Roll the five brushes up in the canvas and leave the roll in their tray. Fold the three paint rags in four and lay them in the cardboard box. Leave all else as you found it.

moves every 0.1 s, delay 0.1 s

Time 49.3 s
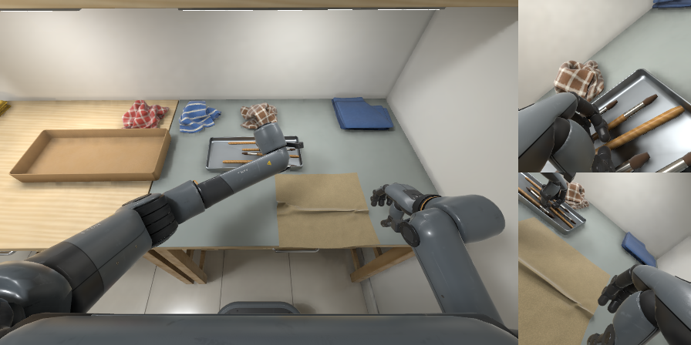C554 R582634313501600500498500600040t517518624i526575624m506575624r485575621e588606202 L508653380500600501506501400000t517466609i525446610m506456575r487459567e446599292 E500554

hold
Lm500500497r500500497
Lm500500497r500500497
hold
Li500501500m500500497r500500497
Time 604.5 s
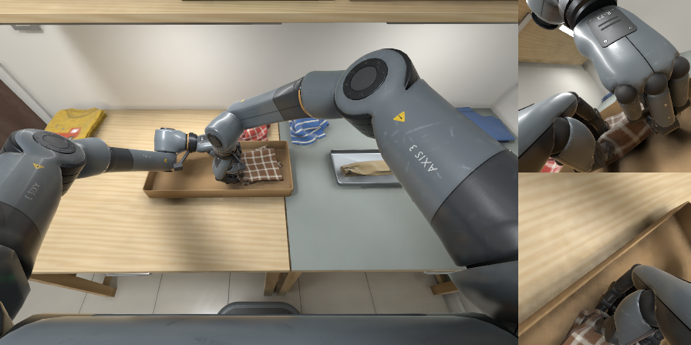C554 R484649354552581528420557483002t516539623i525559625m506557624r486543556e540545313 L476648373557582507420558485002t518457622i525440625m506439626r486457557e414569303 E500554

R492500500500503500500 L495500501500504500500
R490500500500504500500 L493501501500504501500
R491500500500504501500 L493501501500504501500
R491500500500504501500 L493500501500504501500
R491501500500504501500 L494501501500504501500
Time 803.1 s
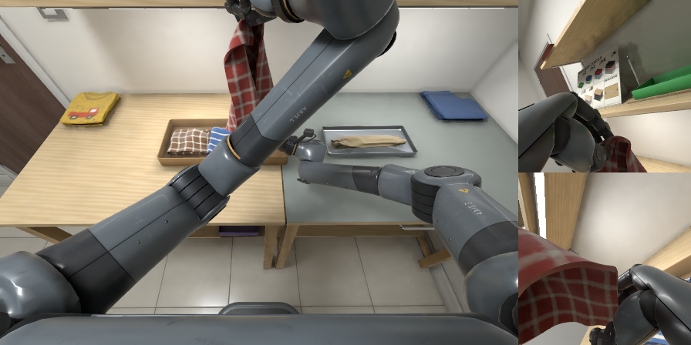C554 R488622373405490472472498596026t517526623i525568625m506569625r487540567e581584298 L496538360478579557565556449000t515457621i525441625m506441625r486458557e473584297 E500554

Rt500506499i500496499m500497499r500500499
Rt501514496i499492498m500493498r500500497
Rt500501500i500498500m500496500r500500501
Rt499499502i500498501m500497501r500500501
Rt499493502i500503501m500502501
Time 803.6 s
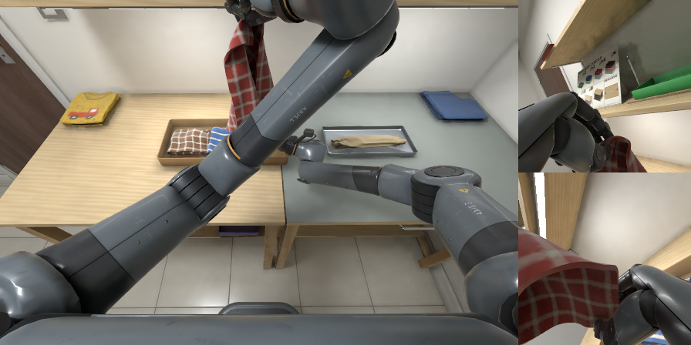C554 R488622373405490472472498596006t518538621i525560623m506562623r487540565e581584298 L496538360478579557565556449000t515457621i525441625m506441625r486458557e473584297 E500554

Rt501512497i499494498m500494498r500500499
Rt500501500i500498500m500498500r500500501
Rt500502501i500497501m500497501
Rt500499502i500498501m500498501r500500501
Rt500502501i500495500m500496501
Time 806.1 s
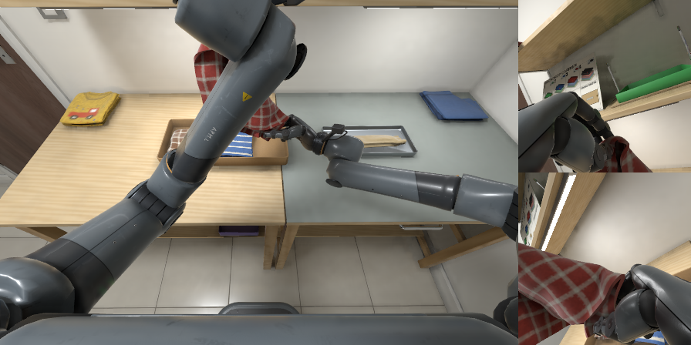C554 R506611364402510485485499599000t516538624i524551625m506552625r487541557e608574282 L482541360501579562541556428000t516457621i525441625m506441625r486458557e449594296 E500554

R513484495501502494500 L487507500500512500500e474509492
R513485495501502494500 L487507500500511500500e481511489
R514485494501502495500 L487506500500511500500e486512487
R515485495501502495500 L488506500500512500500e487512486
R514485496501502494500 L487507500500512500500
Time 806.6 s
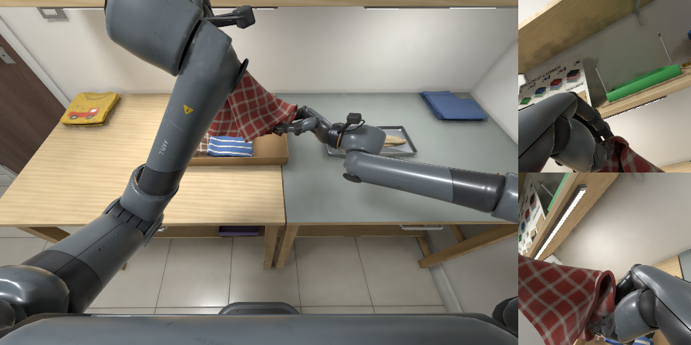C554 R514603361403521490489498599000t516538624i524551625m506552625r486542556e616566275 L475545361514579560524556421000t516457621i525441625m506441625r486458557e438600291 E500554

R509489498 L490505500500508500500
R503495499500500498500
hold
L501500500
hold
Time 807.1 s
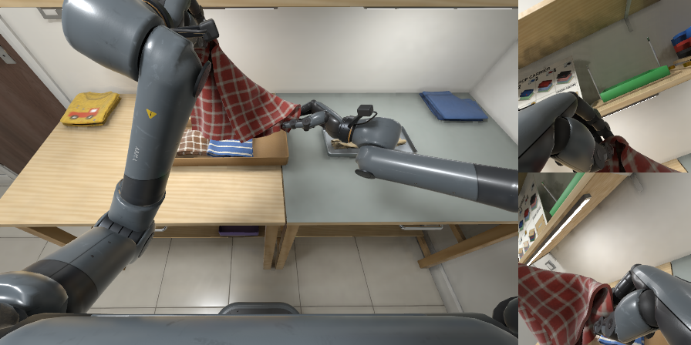C554 R518599360404527492491498600000t516538624i524551625m506552625r486542556e619561272 L472547361521579558515556418000t516457621i525441625m506441625r486458557e435603287 E500554

hold
hold
hold
R500500500500501500500
hold
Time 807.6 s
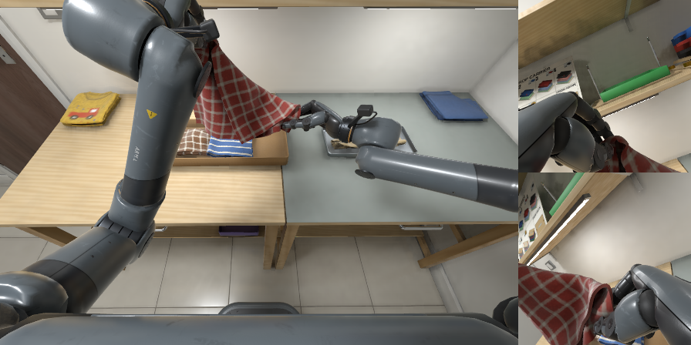C554 R518599360404527492491498600000t516538624i524551625m506552625r486542556e619561272 L472548361521579558515556418000t516457621i525441625m506441625r486458557e435603287 E500554

hold
hold
hold
hold
hold
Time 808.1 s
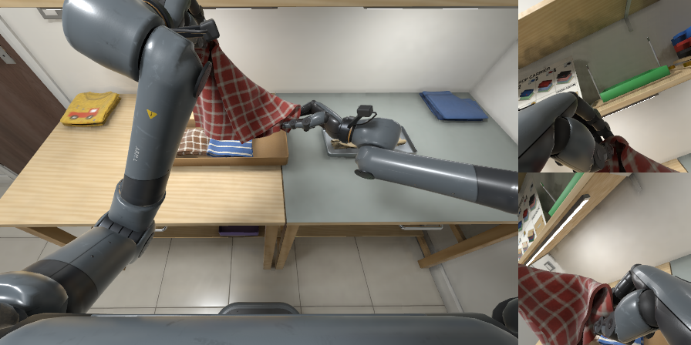C554 R518599360404527493492498600000t516538624i524551625m506552625r486542556e619562272 L472547361521579558515556418000t516457621i525441625m506441625r486458557e435603287 E500554

hold
hold
hold
hold
hold
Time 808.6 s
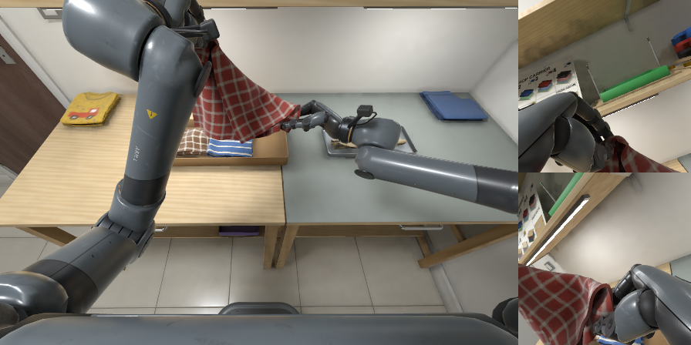C554 R518599360404527493492498600000t516538624i524551625m506552625r486542556e619562272 L472547361521579558515556418000t516457621i525441625m506441625r486458557e435603287 E500554

hold
hold
hold
Rt507541479
hold
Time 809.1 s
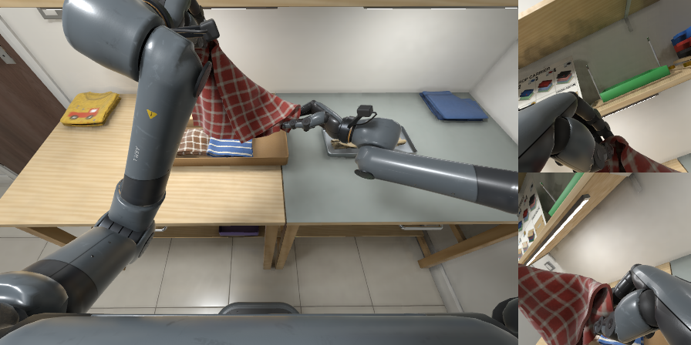C554 R518599360404527493492498600000t516538624i524551625m506552625r486542556e619562272 L472548361521579558515556418000t516457621i525441625m506441625r486458557e435603287 E500554

hold
hold
hold
hold
hold
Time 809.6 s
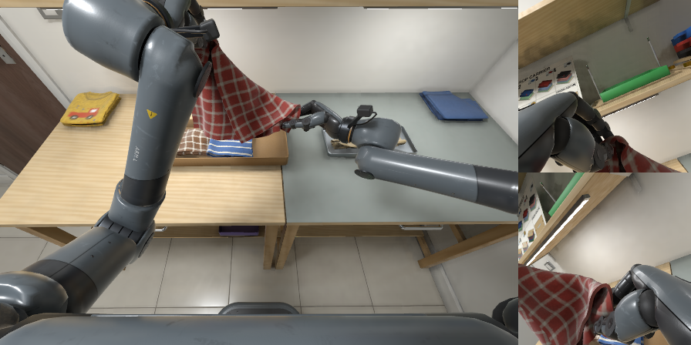C554 R518599360404527493492498600000t516538625i524552625m506552625r486542556e619562272 L472548361521579558515556418000t516457621i525441625m506441625r486458557e435603287 E500554

hold
hold
hold
hold
R500491498500501495500 L497512499498501496500
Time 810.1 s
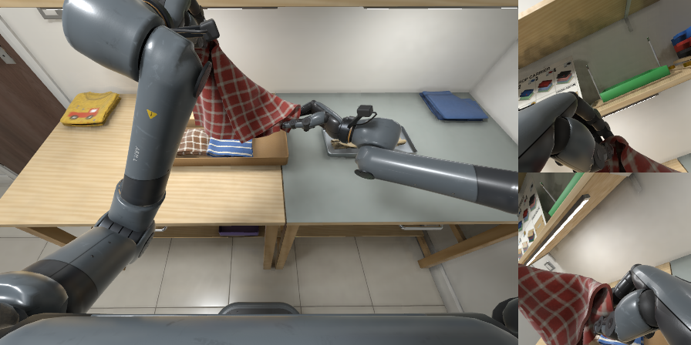C554 R518599360404527493492498600000t516538625i524552625m506552625r486542556e619562272 L472548361521579558515556418000t516457621i525441625m506441625r486458557e435603287 E500554

R500483497501502490500 L495525499496502492500
R499479497501502488500 L493530497496503490500
R499479496500502488500 L493529496496502491500e493518472
R499479497500502488500 L494528497496502491500e486513474
R499480497501502488500 L495528498496502491500e487512475
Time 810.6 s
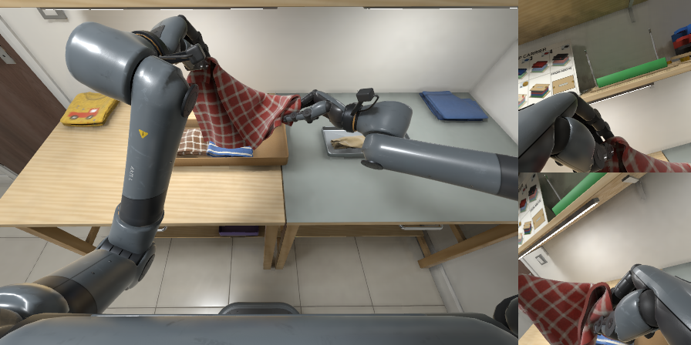C554 R518592359409541496495499600000t516538625i524552625m506552625r486542556e621554270 L469559360533579552519549415000t516457621i525441625m506441625r486458557e434611276 E500554

R499480497501502489500 L494529498495502490500e495513473
R499480496500502489500 L494529498495502490500
R499479496500502488500 L494529498496502491500
R499481496500502488500 L495530499496502491500
R497483497501502488500 L498529499496503491500e494507476
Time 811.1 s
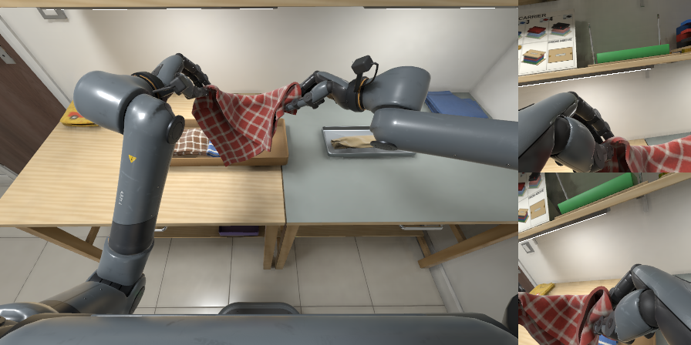C554 R518582358420560500498499600000t516538624i524552625m506552625r486542556e621540270 L467575358548575545523538411000t516457621i525441625m506441625r486458557e431617262 E500554

R495485499501503488500 L503528499495504491500e486503480
R494487499500503488500 L504528500495505490500e490502482
R494487499500502488500 L504527500495505490500
R494487499501502488500 L505527499495505490500
R494487499501503488500 L506528498496505491500
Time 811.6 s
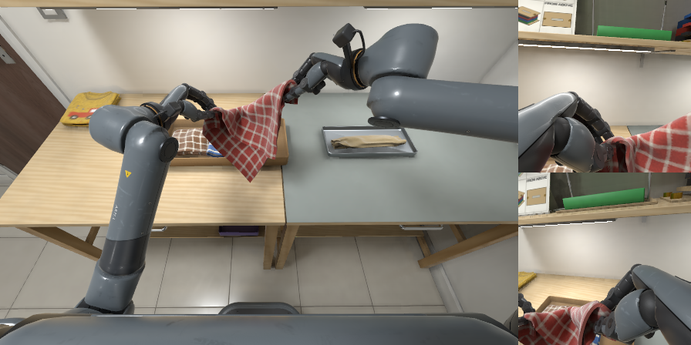C554 R517574357435576503503498600000t516538624i524552625m506552625r486542556e618534273 L469590358564569534522526406000t516458621i525441625m506441625r486458557e428620251 E500554

R494487498500503488500 L506528498496505491500
R494487498500502488500 L505527499495505490500
R494487499501502488500 L505527499495505490500
R494487499501503488500 L505528499495505490500
R494487499500503488500 L506529499495505490500
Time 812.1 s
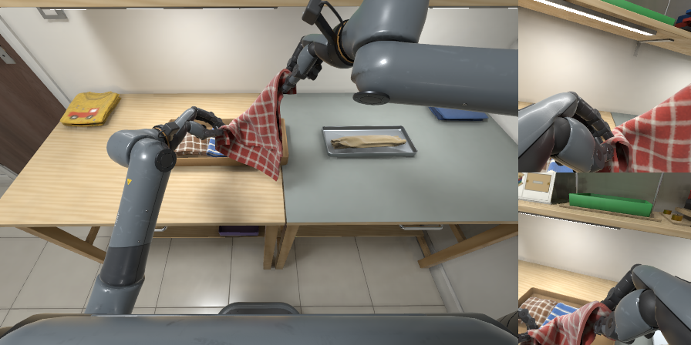C554 R515568357453588507507496600000t515539624i524552625m506552625r486542556e613530280 L472604357578558522517515402000t516458621i525441625m506441625r486458557e429621244 E500554

R494488499500503488500 L506526500496504491500
R495492499500503488500 L502517500497503493500t504479490i499514494m500513493r500500502
R496496500500503488500 L499508499498503495500t502495499i500506498m500505498r500502506
R496497500499504488500 L497503499499502496500t501512502i501494500m500494500r500502507
R496497500499504488500 L497502500499502496500t501509502i500499500m500498500
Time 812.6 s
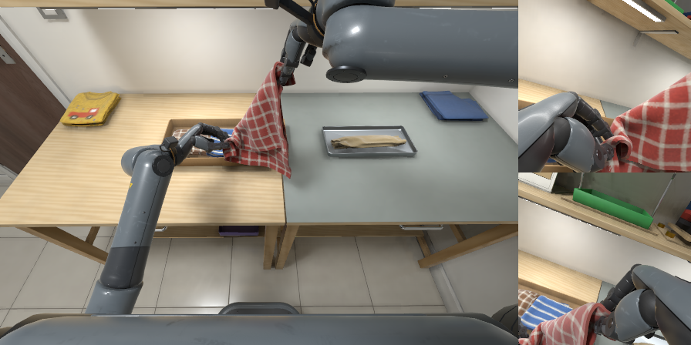C554 R514563356474596509511494599000t515539624i524552625m506552625r486542556e606525288 L474615356587547513511506401002t516459622i525441625m506441625r487458559e428621241 E500554

R496497500499504488500e481488513 L497502500499502496500t500514502i501493500m500493500r500500505
R497498500499504489500 L496501500499502496500t500514501i501490500m500490500
R496498500499505490500 L490502500499502496500t500511500i501489500m500490500
R496500500499506491500 L483503499499502496500
R496500500498506492500 L478503499500502495500i500498500
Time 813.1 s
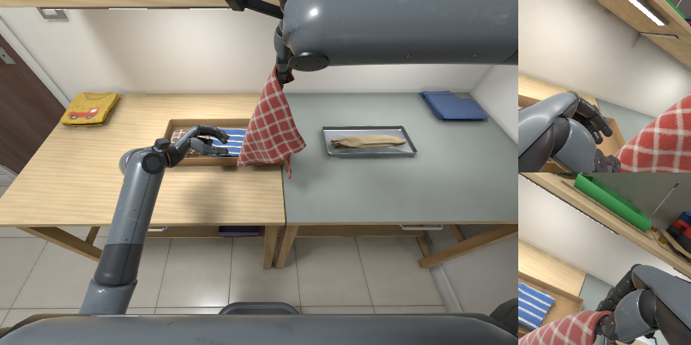C554 R513562356495600508518493598000t515539624i524552625m506552625r486542556e595520295 L472616356591541509508504400032t517477624i526429625m506430625r487459567e426620242 E500554

R495499500498505493500 L477503499500502495500
R495499500498505493500 L478503500499502495500
R496500500498506492500 L478503500499502495500
R496500500498506492500 L478504501499502495500
R496500500498506492500 L479504500499502495500
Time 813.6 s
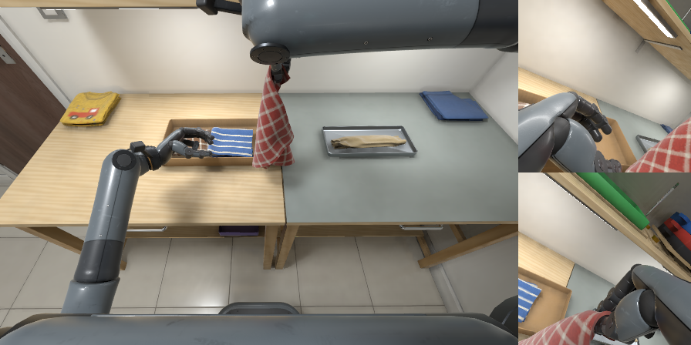C554 R511561356510599504527493596000t515539624i524552625m506552625r486542556e585517301 L460617356595532505504502400036t517479624i526427625m506427625r487459567e421619242 E500554

R496500500498506492500 L479504500500502495500
R496500500498505492500e479488503 L479504499500502495500
R495501501498505493500e477482500 L479504499499502495500
R495500501499505493500e478483499 L480503499499502495500
Re486490499 L487501499
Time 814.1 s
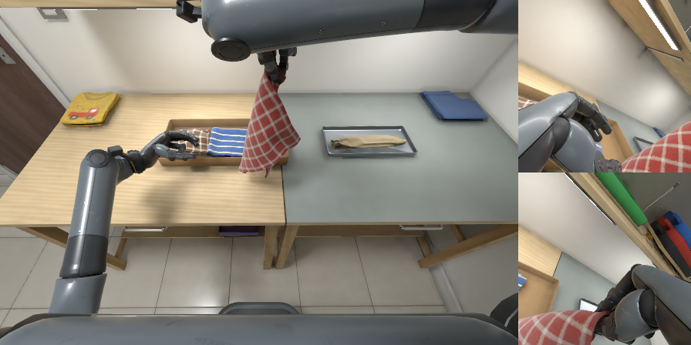C554 R509561356524597498536492593000t515539624i524552625m506552625r486542556e574512303 L449620356597523501501501400036t517479624i526427625m506427625r487459567e418618243 E500554

R500500500500502498500
R502499500500501500500
hold
hold
R499500499
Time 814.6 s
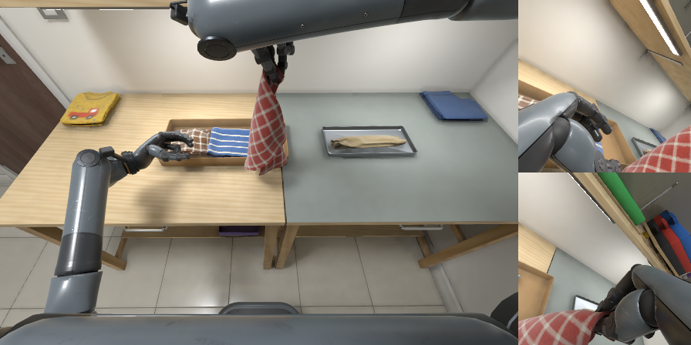C554 R509561356528596497539491592000t515539624i524551625m506552625r486542556e570509303 L445620356598521500500501400036t517479624i526427625m506427625r487459567e417617244 E500554

L499501500
hold
L500501500
hold
R500500500
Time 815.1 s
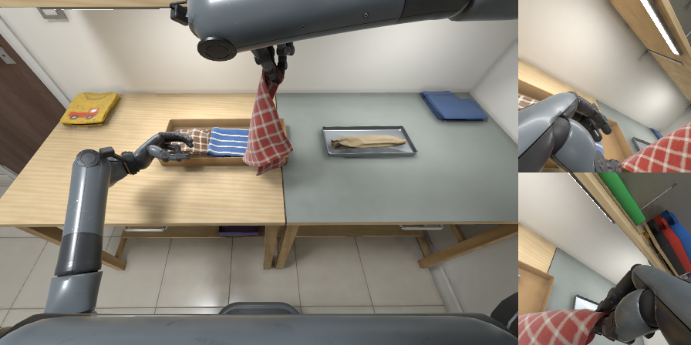C554 R509561356528596497539491592000t515539624i524551625m506552625r486542556e570509303 L445620356598521500500501400036t517479624i526427625m506427625r487459567e417617244 E500554

hold
hold
hold
hold
hold
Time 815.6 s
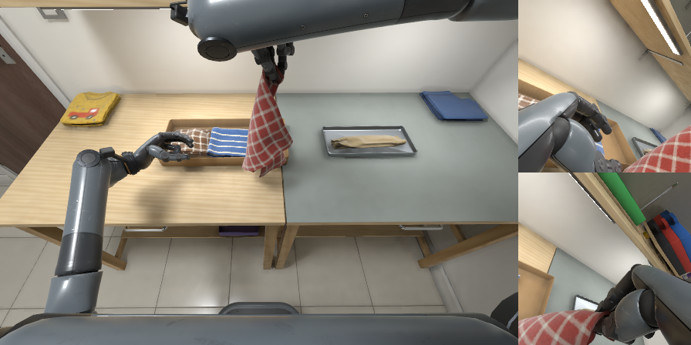C554 R509561356528596497539491592000t515539624i524551625m506552625r486542556e570509303 L445620356598521500500501400036t517479624i526427625m506427625r487459567e417617244 E500554

hold
hold
hold
hold
hold
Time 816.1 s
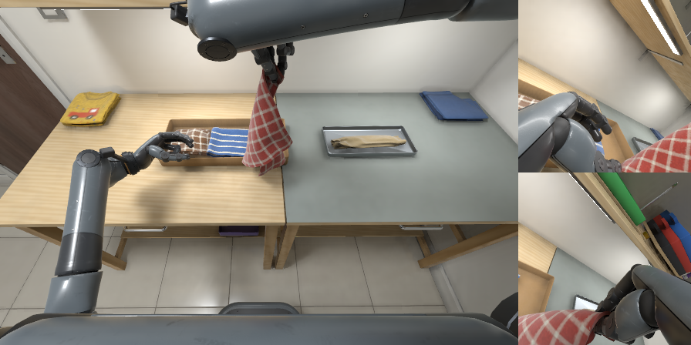C554 R509561356528596497539491592000t515539624i524551625m506552625r486542556e570509303 L445620356598521500500501400036t517479624i526427625m506427625r487459567e417617244 E500554

hold
hold
hold
hold
hold
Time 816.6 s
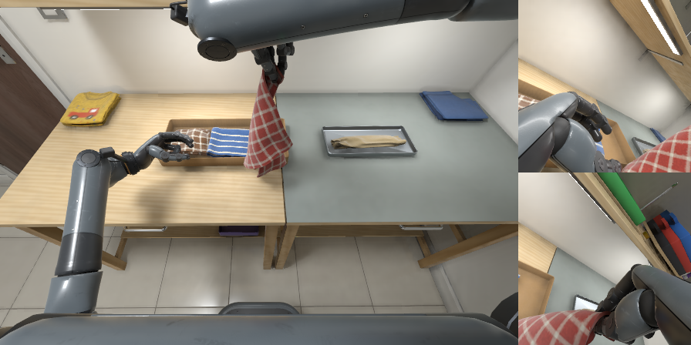C554 R509561356528596497539491592000t515539624i524551625m506552625r486542556e570509303 L445620356598521500500501400036t517479624i526427625m506427625r487459567e417617244 E500554

hold
hold
hold
hold
hold
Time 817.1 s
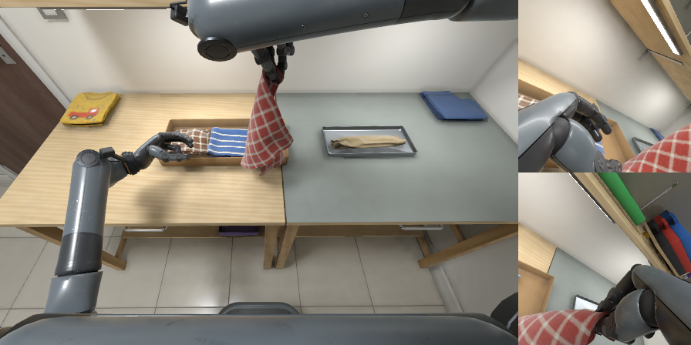C554 R509561356528596497539491592000t515539624i524551625m506552625r486542556e570509303 L445620356598521500500501400036t517479624i526427625m506427625r487459567e417617244 E500554

hold
hold
hold
hold
hold
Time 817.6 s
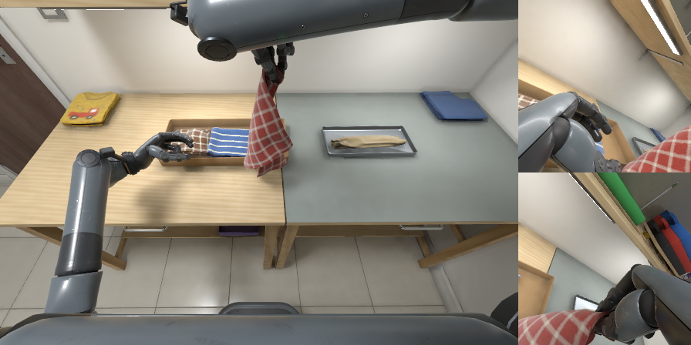C554 R509561356528596497539491592000t515539624i524551625m506552625r486542556e570509303 L445620356598521500500501400036t517479624i526427625m506427625r487459567e417617244 E500554

hold
hold
hold
hold
hold
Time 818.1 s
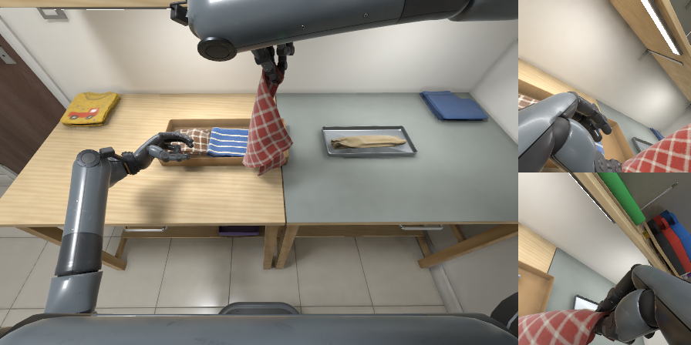C554 R509561356528596497539491592000t515539624i524551625m506552625r486542556e570509303 L445620356598521500500501400036t517479624i526427625m506427625r487459567e417617244 E500554

hold
hold
hold
hold
hold
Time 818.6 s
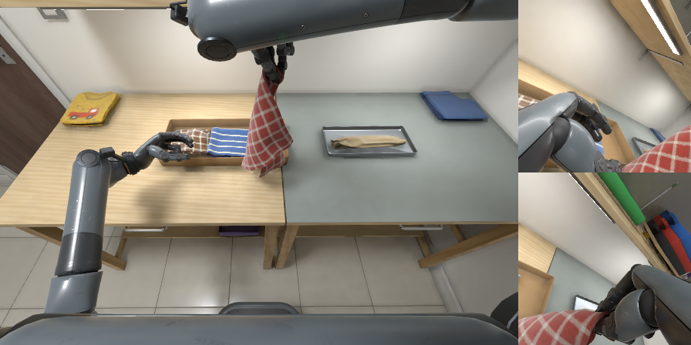C554 R509561356528596497539491592000t515539624i524551625m506552625r486542556e570509303 L445620356598521500500501400036t517479624i526427625m506427625r487459567e417617244 E500554

hold
hold
hold
hold
hold
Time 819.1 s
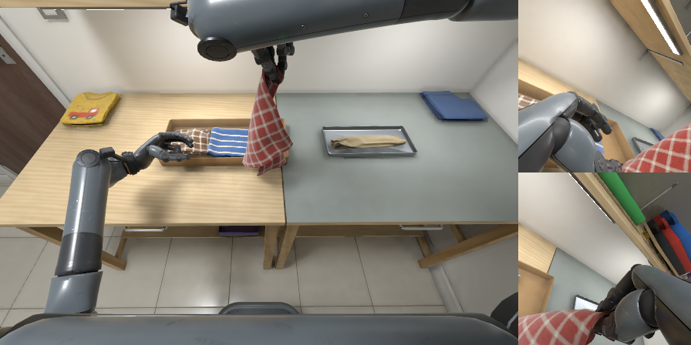C554 R509561356528596497539491592000t515539624i524551625m506552625r486542556e570509303 L445620356598521500500501400036t517479624i526427625m506427625r487459567e417617244 E500554

hold
hold
hold
hold
hold
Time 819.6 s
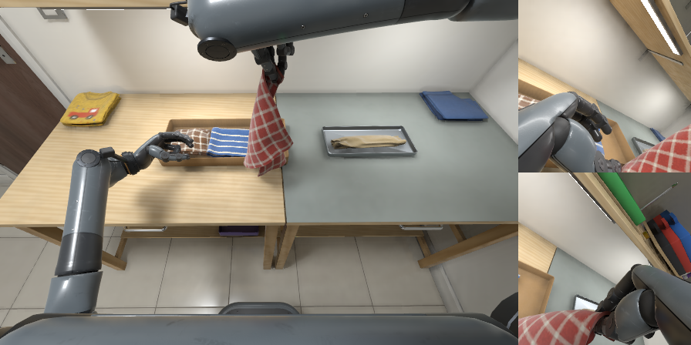C554 R509561356528596497539491592000t515539624i524551625m506552625r486542556e570509303 L445620356598521500500501400036t517479624i526427625m506427625r487459567e417617244 E500554

hold
hold
hold
hold
hold
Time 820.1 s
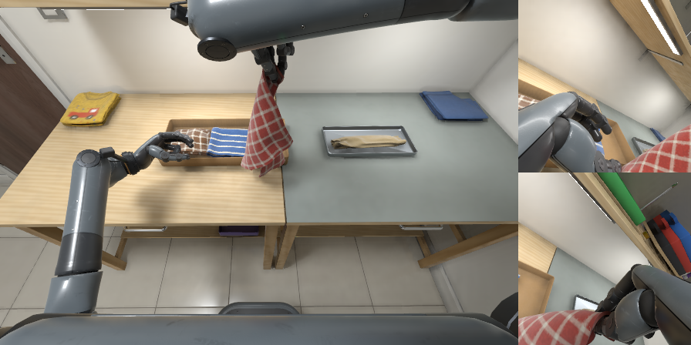C554 R509561356528596497539491592000t515539624i524551625m506552625r486542556e570509303 L445620356598521500500501400036t517479624i526427625m506427625r487459567e417617244 E500554

hold
hold
hold
hold
hold
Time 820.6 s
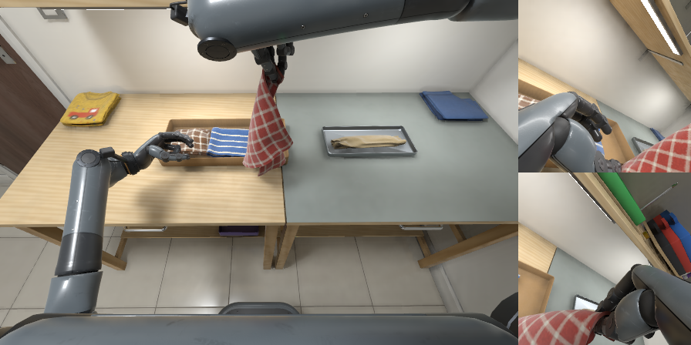C554 R509561356528596497539491592000t515539624i524551625m506552625r486542556e570509303 L445620356598521500500501400036t517479624i526427625m506427625r487459567e417617244 E500554

hold
hold
hold
R500499500500494500500
R500499499500488499500
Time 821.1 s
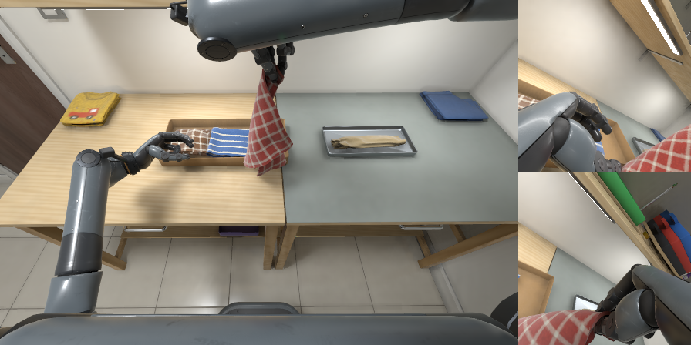C554 R509561356528596497539491592000t515539624i524551625m506552625r486542556e570509303 L445620356598521500500501400036t517479624i526427625m506427625r487459567e417617244 E500554

R501499498500485499500
R501498498500485499500
R500498498500485499500
R500499498500485499500
R500499498500485499500
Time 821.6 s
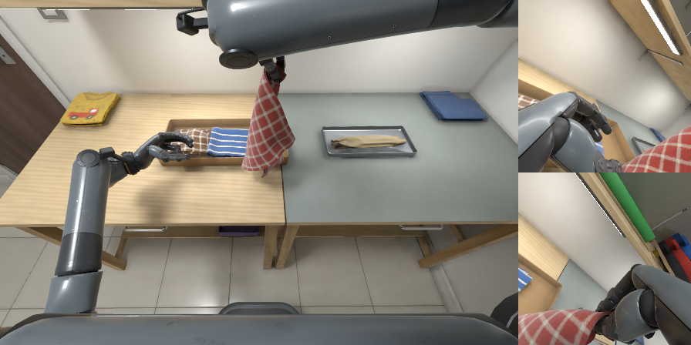C554 R509561356530595505514491599000t515539624i524552625m506552625r486542556e577510301 L445620356598521500500501400036t517479624i526427625m506427625r487459567e417617244 E500554

R500499499500485499500e514500493
R500499499500485499500
R501499499501485499500
R501499499500485500500
R500498499500485499500
